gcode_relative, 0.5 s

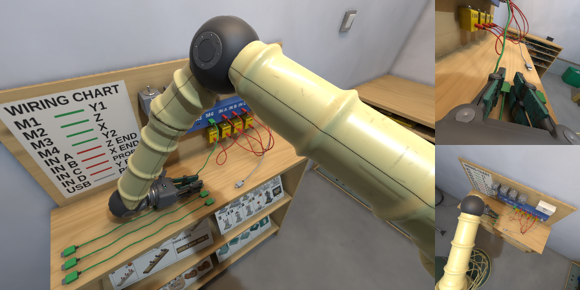R 695 -85 829, 0 -96 -29, -100 0 1, 19. Camera 278 96 1387, 64 -42 -64, -55 -84 1

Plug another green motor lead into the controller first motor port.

G91 G1 X1.1 Y4.8 Z61.2 A2.4 B0.3 C7.3 S0.0
